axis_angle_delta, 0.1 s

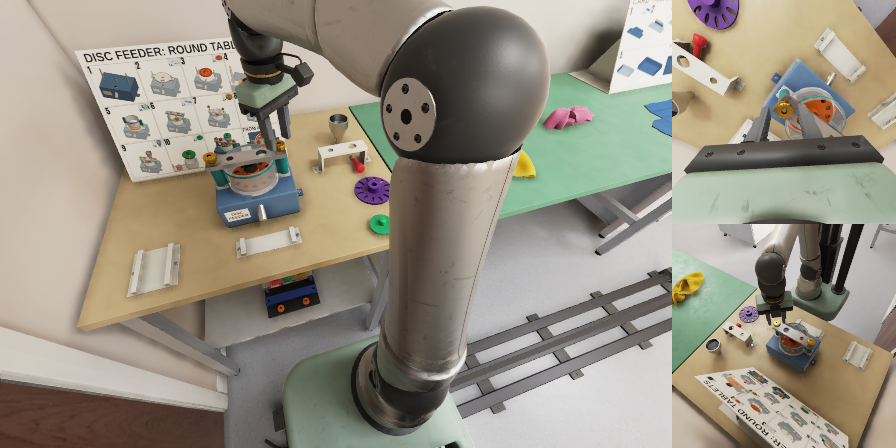R 494 106 169, 0 0 -100, -68 73 0, 39. Base. Camera 4 128 485, 59 -18 -79, -29 -96 0

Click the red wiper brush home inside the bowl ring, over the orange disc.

position: 0.0 -0.4 2.5; rotation: 0.16 -0.29 0.94 2.1
base: 0.0 0.0 0.0
